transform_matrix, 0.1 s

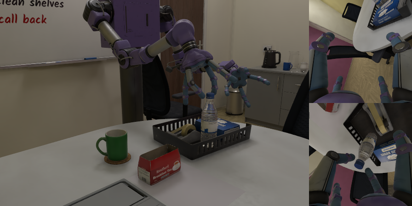R 828 -186 220, 49 3 -87, -8 100 -1, 51, tips 0 -36 179, 126 0 172, 0 34 178, -128 0 172. L 708 276 153, 81 -51 -29, -57 -78 -24, 195, tips 0 110 179, 110 0 179, 0 -110 179, -110 0 179. Camera 1499 -977 456, -76 60 -26, 62 78 -2
right matrix: -0.870 -0.082 0.486 0.828 -0.075 0.997 0.034 -0.186 -0.487 -0.006 -0.873 0.220; gripper: 0.051; thumb: 0.000 -0.036 0.179; index: 0.126 0.000 0.172; middle: 0.000 0.034 0.178; ring: -0.128 0.000 0.172
left matrix: 0.104 -0.574 0.812 0.708 -0.364 -0.782 -0.506 0.276 0.926 -0.243 -0.291 0.153; gripper: 0.195; thumb: 0.000 0.110 0.179; index: 0.110 0.000 0.179; middle: 0.000 -0.110 0.179; ring: -0.110 0.000 0.179

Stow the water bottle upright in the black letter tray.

right matrix: -0.872 -0.083 0.483 0.813 -0.075 0.997 0.035 -0.188 -0.484 -0.006 -0.875 0.256; gripper: 0.071; thumb: 0.000 -0.045 0.178; index: 0.142 0.000 0.161; middle: 0.000 0.045 0.179; ring: -0.139 0.000 0.164
left matrix: 0.105 -0.574 0.812 0.708 -0.364 -0.782 -0.505 0.276 0.925 -0.243 -0.291 0.153
